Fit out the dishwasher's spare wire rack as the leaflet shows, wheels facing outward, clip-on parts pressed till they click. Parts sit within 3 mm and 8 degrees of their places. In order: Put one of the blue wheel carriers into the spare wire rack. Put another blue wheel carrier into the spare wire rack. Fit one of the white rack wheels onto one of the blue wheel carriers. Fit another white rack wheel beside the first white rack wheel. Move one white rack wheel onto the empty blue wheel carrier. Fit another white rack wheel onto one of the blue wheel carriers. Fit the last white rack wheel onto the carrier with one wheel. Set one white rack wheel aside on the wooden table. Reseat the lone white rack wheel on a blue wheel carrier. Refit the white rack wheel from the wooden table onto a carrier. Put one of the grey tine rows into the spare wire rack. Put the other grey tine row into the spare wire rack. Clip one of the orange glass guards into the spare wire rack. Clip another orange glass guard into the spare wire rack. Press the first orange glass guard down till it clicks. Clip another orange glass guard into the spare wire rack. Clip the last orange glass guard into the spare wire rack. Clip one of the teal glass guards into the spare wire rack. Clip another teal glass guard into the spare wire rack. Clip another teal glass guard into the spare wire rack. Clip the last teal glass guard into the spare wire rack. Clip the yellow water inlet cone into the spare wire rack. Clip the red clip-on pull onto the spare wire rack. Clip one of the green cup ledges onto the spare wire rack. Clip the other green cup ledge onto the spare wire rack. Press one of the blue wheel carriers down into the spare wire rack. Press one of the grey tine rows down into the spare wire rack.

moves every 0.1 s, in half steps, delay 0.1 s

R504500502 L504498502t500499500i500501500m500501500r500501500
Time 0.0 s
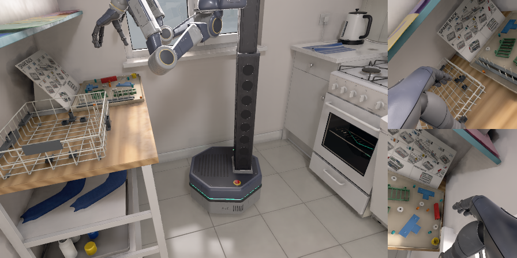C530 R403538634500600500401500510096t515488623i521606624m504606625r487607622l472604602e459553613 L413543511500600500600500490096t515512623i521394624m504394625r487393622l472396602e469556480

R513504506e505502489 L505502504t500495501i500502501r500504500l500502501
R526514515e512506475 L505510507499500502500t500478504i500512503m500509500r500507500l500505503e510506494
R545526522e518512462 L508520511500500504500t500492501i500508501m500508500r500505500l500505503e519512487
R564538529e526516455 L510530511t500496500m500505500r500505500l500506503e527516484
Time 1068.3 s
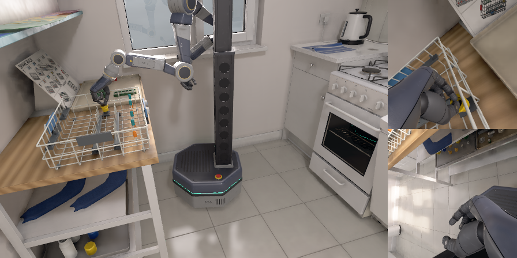C530 R493626599558522421432567469012t515527624i515566625m507543574r490541566l479539560e548559656 L385611514499600500596501527000t515461622i517446623m506457574r490460566l479461559e483584535

Lt499514503i497484504
Lt499516503i497482504
L502510501t500517504i497481504
L502514501t500519504i497479504
Lt500520504i497477504
Lt500522504i496475504
Lt500523504i496474504
Lt500525504i496472504
Lt499526504i495471504
L502516501t500528504i495469504
L502518501t500529504i495467504
L502520501t500530504i495465504
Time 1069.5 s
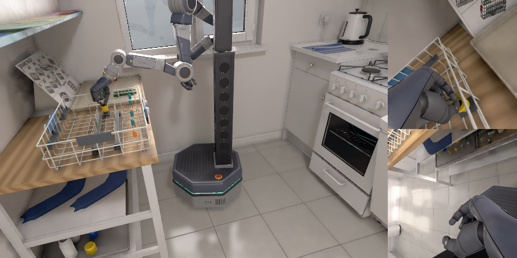C530 R493626599558522421432567469012t515527624i515566625m507543574r490541566l479539560e548559656 L385611514499600499596501527000t515461623i517446623m506457574r490460566l479461559e483584535

Lt500531503i494464503
Lt500532503i494462503
Lt500533503i494460502
L502518501t501533503i494459502
L502512501t501533503e502500492
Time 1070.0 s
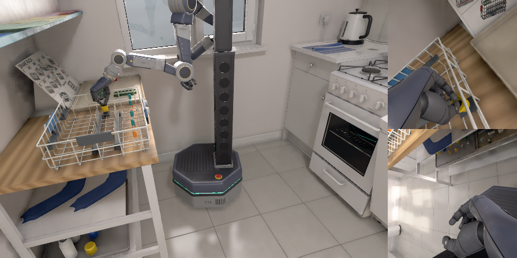C530 R493626599558522421432567469012t515527624i515566625m507543574r490541566l479539560e548559656 L385611514498600499596502527000t515462622i517446623m506457574r490460566l479461559e483584535

L499504502t501534504e500500491
L499496502
L499490502t501516500i498487499
L502484501t499496499i501509501
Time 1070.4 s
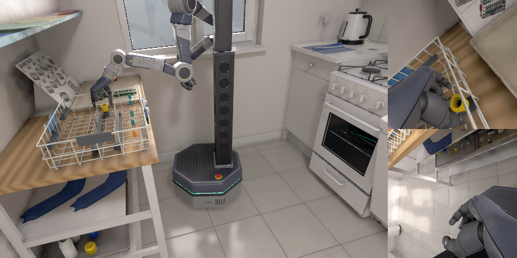C530 R493626599558522421432567469012t515527624i515566625m507543574r490541566l479539560e548559656 L385611514500600500596500527044t516492626i511408626m506457574r490460566l479461559e483584533

Lt499490499i503515501
L502502501t499491499i503513499
L500512500i502507499
L501518498t500497499i501503499
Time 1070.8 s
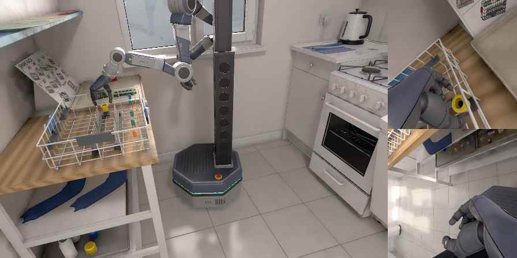C530 R493626599558522421432567469012t515527624i515566625m507543574r490541566l479539560e548559656 L385609514500600500596500527032t515486625i514420626m506457574r490460566l479461559e483584533

L503518499
L502512501
L502504501
hold
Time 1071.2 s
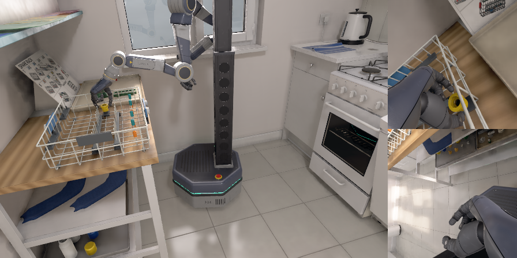C530 R493626599558522421432567469012t515527624i515566625m507543574r490541566l479539560e548559656 L385613514500600500596500527028t515483624i515423625m506457574r490460566l479461559e484584534

hold
Lt500496500i500505500
hold
Li500505500
L502500501t500497500i500505500
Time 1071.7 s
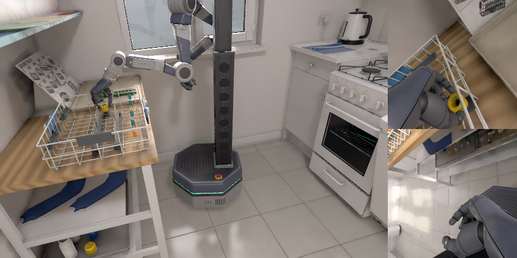C530 R493626599558522421432567469012t515527624i515566625m507543574r490541566l479539560e548559656 L385613514500600500596500527023t515480624i515428625m506457574r490460566l479461559e484584534

Lt500497500i500505500
Lt500500501i500505500
Li500501500
Lt500496499i500504499m500500499r500500499l500499499
Lm500500497r500500497l500499498
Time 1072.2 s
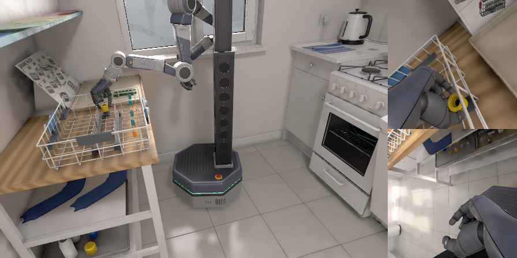C530 R493626599558522421432567469012t515527624i515566625m507543574r490541566l479539560e548559656 L385613514500600500596500527020t515479625i515431626m506457574r490460566l479461559e484584534

Lt500494499i500506499
Lm500500497r500500497l500500498
Li501506499m500500497r500499498l500500498
Lr500499498
hold
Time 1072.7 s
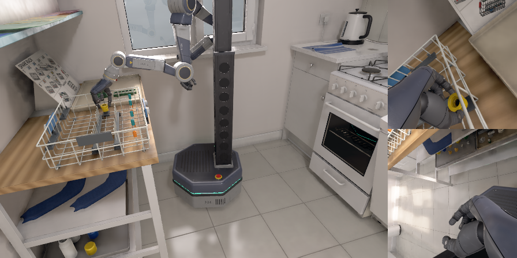C530 R493626599558522421432567469012t515527624i515566625m507543574r490541566l479539560e548559656 L385613514500600500596500527019t515478625i515432626m506457569r490460562l478460556e484584534

hold
L502496501
hold
L502496501
hold
hold
L502496501
L502494501
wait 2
L501496503
L501498503t500496499i500504499
Lt500499500i500501500
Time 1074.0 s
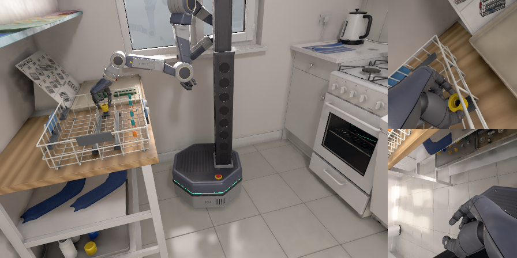C530 R493626599558522421432567469012t515527624i515566625m507543574r490541566l479539560e548559656 L385613514500600500596500527019t515478625i515432626m506457568r490459561l478460555e484584534

Lt500501500i500499500
Lt500502500i500498500
Lt500503500i500497500
Lt500504500i500495500
Li500493500m500500503r500500502l500500502
Lm500500504
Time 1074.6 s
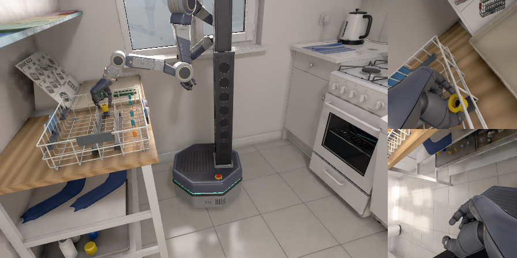C530 R493626599558522421432567469012t515527624i515566625m507543574r490541566l479539560e548559656 L385612514500600500596500527025t515482625i515428626m506457568r490459561l478460555e483584534

Lm500500504r500500502
Lm500500503r500500502l500500502
Lr500500502
Lr500500502
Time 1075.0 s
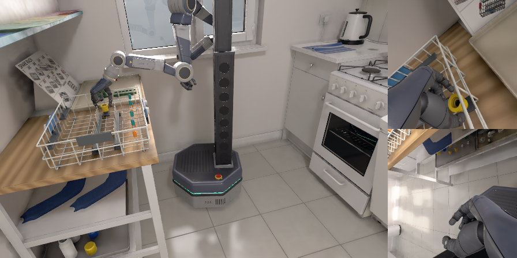C530 R493626599558522421432567469012t515527624i515566625m507543574r490541566l479539560e548559656 L385613514500600500596500527029t514484625i515423626m506457574r490459564l478461558e483584534

Lt501499500l501500501
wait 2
L502492501
L502484501
L501474498
L501464498
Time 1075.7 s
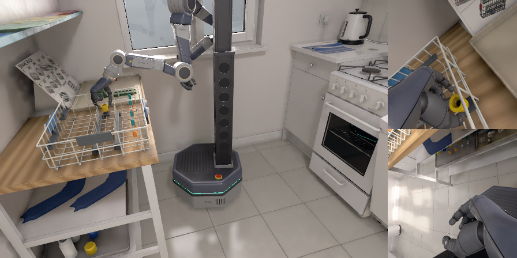C530 R493626599558522421432567469012t515527624i515566625m507543574r490541566l479539560e548559656 L385611514500600500596500527028t515483625i515423626m506457574r490459566l479461559e483584534

L502454501
L502446501
L502436501
L502432501
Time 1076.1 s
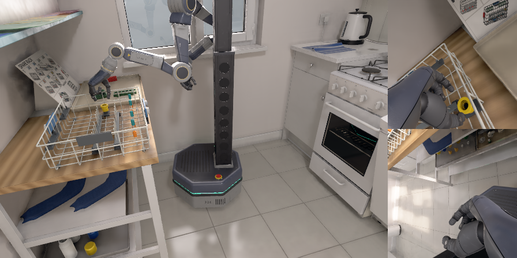C530 R493626599558522421432567469012t515527624i515566625m507543574r490541566l479539560e548559656 L385602514500600500596500527028t515483625i515423626m506457574r490459566l479461559e480583531

L502436501
L502442501e474484465
L502456501
L502472501
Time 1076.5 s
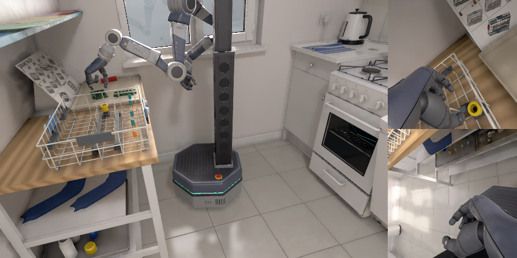C530 R493626599558522421432567469012t515527624i515566625m507543574r490541566l479539560e548559656 L385588514500600500596500527028t515483625i515423626m506457574r490459566l479461559e475581524

L502486501
hold
hold
hold
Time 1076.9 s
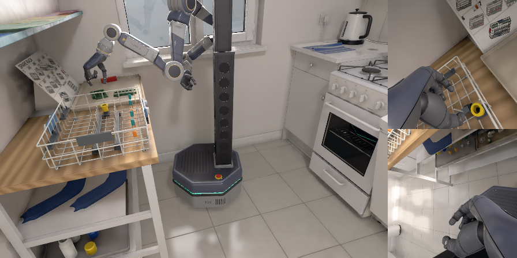C530 R493626599558522421432567469012t515527624i515566625m507543574r490541566l479539560e548559656 L385584514500600500596500527028t515483625i515423626m506457574r490459566l479461559e473579522

Lt500501500i500499500m500500501
Lt500507501i501492501m499499512
Lt500517501i504484501m498486535
Lt500524499i505477499m499456547
Lt500522497i506480497m501442536
Li505488497m502454515
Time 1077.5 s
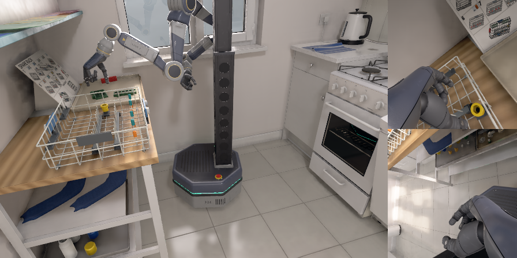C530 R493626599558522421432567469012t515527624i515566625m507543574r490541566l479539560e548559656 L385585513500600500596500527060t515499626i518406627m505442611r490459566l479461559e473579522

Lm501475501
hold
hold
Lm500499500
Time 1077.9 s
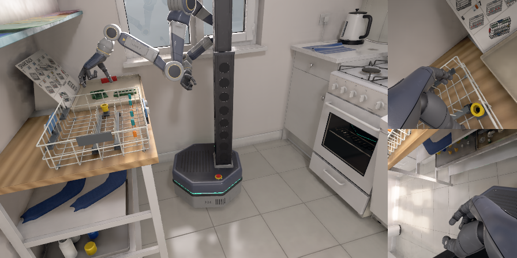C530 R493626599558522421432567469012t515527624i515566625m507543574r490541566l479539560e548559656 L385585514500600500596500527096t515512623i523394624m506394625r490459566l479461559e473579522

hold
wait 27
L497498521500506500500t500489502i500511502m500506500
L492496545500512500500t500483502i500517502m500512500
L489496570500520500500t500485501i500516501m500512500
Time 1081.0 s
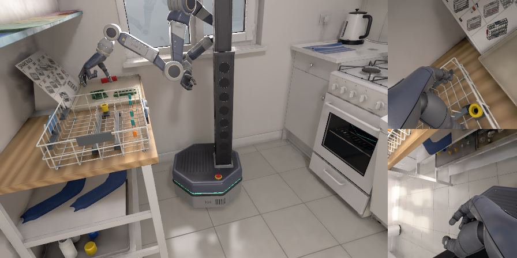C530 R493626599558522421432567469012t515527624i515566625m507543574r490541566l479539560e548559656 L385584516500600500597500524093t515507624i523401625m506397625r490459566l479461559e473579522

L486496589500524500500t500489500i500511500m500512500
L484494597500526500500t500490500i500511500m500512500
L483492596500528500500t500486500i500512500m500512500
L483492596500528500500t500488500i500511500m500512500e467488495
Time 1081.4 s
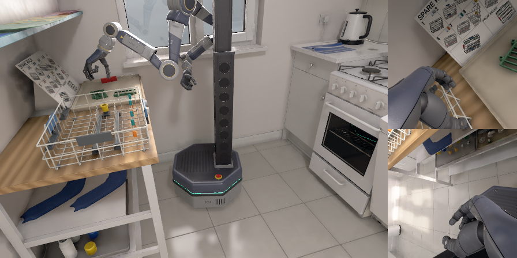C530 R493626599558522421432567469012t515527624i515566625m507543574r490541566l479539560e548559656 L381584535500600500600500506060t515490625i523418626m506413625r490459566l479461559e469579523

L482494598502526501500t500490500i500505500m500512500e464486496
L481494595501526503500t500498500i500505500m500511500
L482496593498528504500t500498500i500504500m500505500
L482500593496530505500i500502500m501500500
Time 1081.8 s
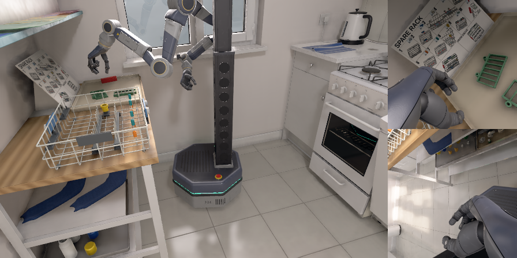C530 R493626599558522421432567469012t515527624i515566625m507543574r490541566l479539560e548559656 L377582556500600499599500485038t515480625i523427626m506428625r490459566l479461559e461576523

L481502595495530506500t500491498i500504499m500503499r500500499l500500499
L481500595494530508500t500497499i500502499m500502499r500501500l500501500
L483498596494530508500t501491498i500505499m500506499r500500499l500500499
L485496595494530508500t500502501i500499501m500500501r500500501l500500501e455476516
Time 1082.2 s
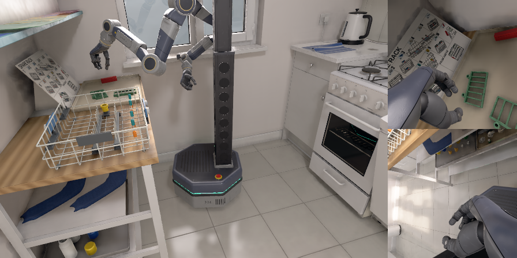C530 R493626599558522421432567469012t515527624i515566625m507543574r490541566l479539560e548559656 L372583577495600495593503463029t515475624i523431625m506430624r490460565l479461559e452572526

L485494595494532508500m500499501
L485496595496532509500
L487498596496530509500
L487500596494530508500t500501500
